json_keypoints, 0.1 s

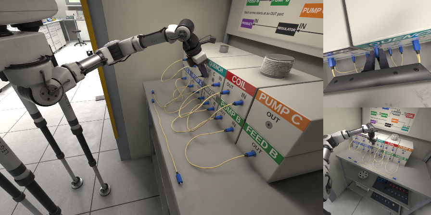R 806 357 183, 46 25 -85, 47 -88 0, 14. Base. Camera 787 -355 454, -22 80 -56, 97 26 0
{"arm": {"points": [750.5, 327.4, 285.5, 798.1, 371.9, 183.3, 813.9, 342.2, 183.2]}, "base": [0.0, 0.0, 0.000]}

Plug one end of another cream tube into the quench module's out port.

{"arm": {"points": [750.5, 327.5, 283.6, 796.5, 377.7, 182.2, 817.9, 337.4, 182.2]}}
